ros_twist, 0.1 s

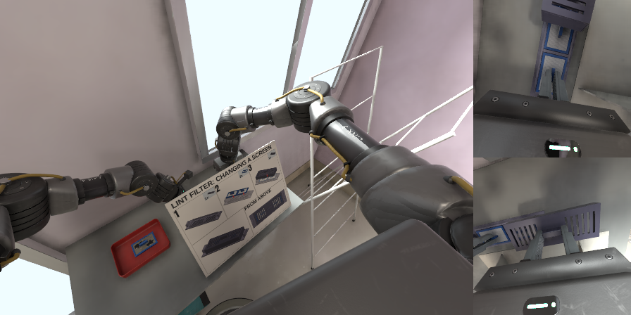R 597 -182 960, 10 3 -99, 28 -96 0, 35. L 550 -14 911, 12 -40 -91, -96 -27 0, 5. Base. Camera 125 -30 1591, 64 -26 -73, -38 -93 0

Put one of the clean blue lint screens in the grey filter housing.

right_twist: {linear: {x: 0.000, y: 0.000, z: 0.000}, angular: {x: 0.00, y: 0.00, z: 0.00}}
right_gripper: {position: 0.000}
left_twist: {linear: {x: 0.001, y: 0.000, z: -0.013}, angular: {x: 0.00, y: 0.01, z: 0.04}}
left_gripper: {position: 0.028}
cmd_vel: {linear: {x: 0.000, y: 0.000}, angular: {z: 0.00}}
